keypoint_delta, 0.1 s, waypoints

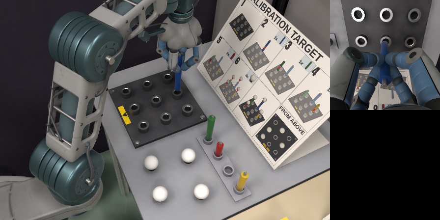R 34 670 668, 0 100 0, 34 0 94, 11, tips 0 -14 156, 14 0 157, 0 16 157, -16 0 157. Base. Camera 823, 0 80 61, 100 1 0

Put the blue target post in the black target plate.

R499505501505500511498500491t500526482i459502465m499457463r543502465 B499500500
